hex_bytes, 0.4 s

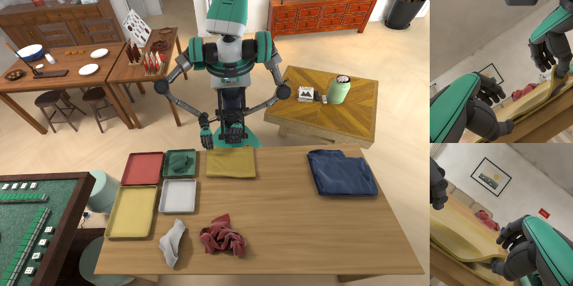R -123 1055 789, 12 69 -71, 11 -72 -68, 27, tips 15 25 124, 21 68 125, 4 67 125, -13 67 122, -28 69 109. L 12 1065 836, -19 50 -85, 11 87 49, 40, tips 15 -19 124, 21 -74 125, 4 -74 125, -13 -75 122, -27 -77 109. Base. Camera 1108, -7 79 61, 100 9 0

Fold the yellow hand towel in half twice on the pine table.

7FF7FE804800800800D4D80282E8018007C48008007C88008007B58017FE7B4801800800800800800800966800800800800800800800800800800800800800800800800800800
